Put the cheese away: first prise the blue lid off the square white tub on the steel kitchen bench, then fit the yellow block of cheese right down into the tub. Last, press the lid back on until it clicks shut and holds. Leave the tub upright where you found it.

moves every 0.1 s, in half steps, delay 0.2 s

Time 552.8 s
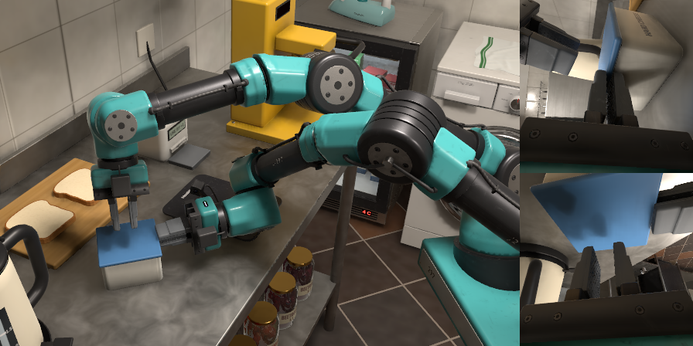C533 R445673463508594467597500525023 L459684469405507468507600502006

R492480531500500500518 L515502515
R492480529 L510502510
R493480527500500500518 L504504503500500500514
R493478527 L500502500500500498513
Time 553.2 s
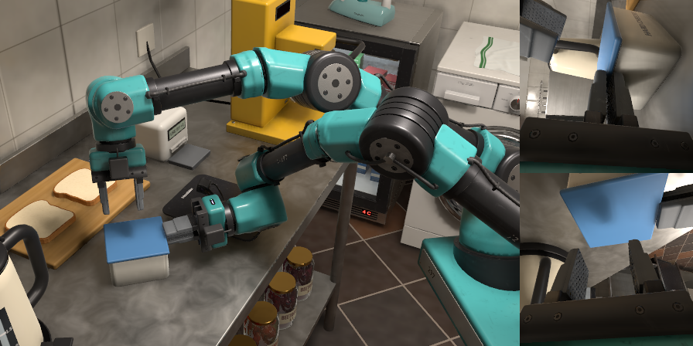C533 R443669470508594467597500525053 L462684471405507468507600502006

R492478529500500500518 L502502500502500498526
R492480529 L516498503
R492480529500500500518 L533494509500502500531
R493480527 L546480505
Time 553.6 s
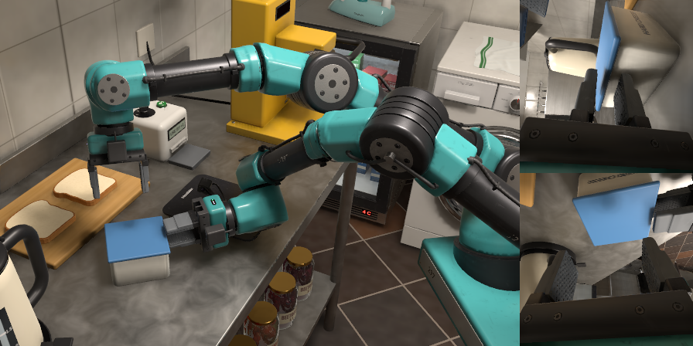C533 R442664476508594467597500525080 L462685472406508468508600502028

R493482523 L549470498500500500533
R500500500 L500500500
hold
hold
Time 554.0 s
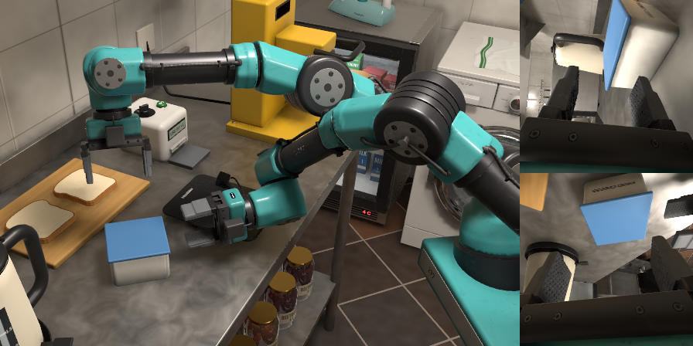C533 R440660481508594467597501525093 L471680472405508469507600502064

hold
hold
L503496495500500500520
L518482469
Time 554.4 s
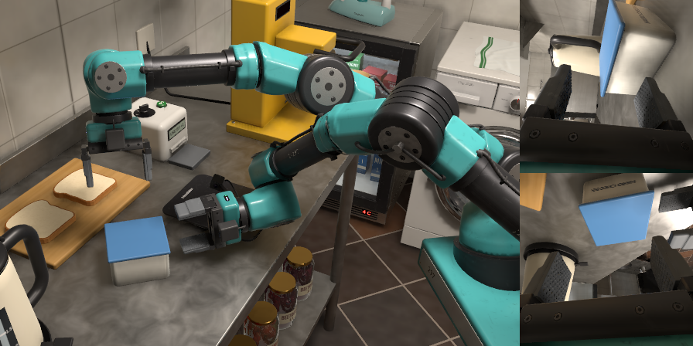C533 R441661480508594467597500525093 L468683472405508469508600502074

L535464440
L544454425
L544454423
L544454423
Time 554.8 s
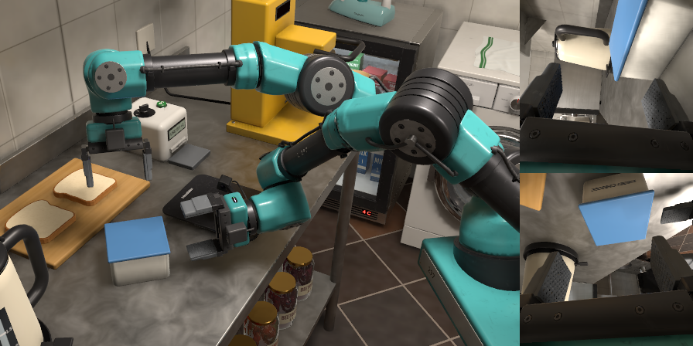C533 R441661480508594467597500525093 L473678464405508469508600502094

L541458429
L527474456
L509492485
hold
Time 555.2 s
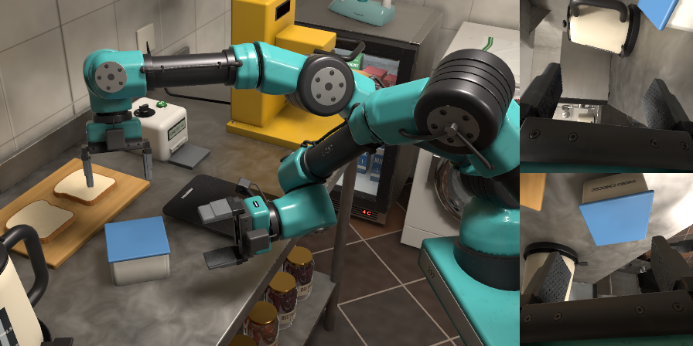C533 R441661480508594467597500525093 L482668448405508469508600502094

hold
hold
hold
hold
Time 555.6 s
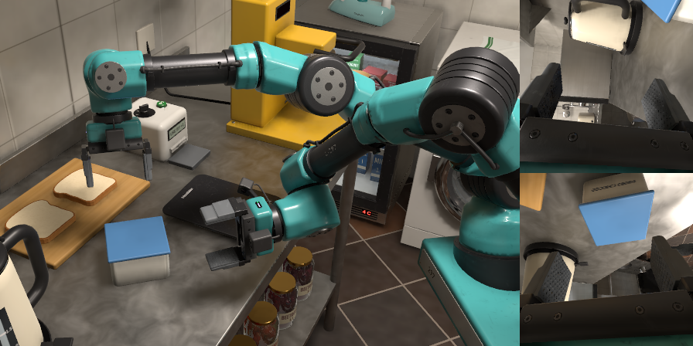C533 R441661480508594467597500525093 L482668448405508469508600502094

hold
hold
hold
hold
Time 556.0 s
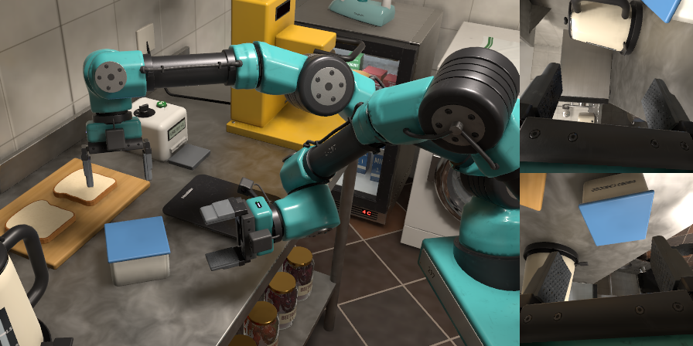C533 R441661480508594467597500525093 L482668448405508469508600502094

done
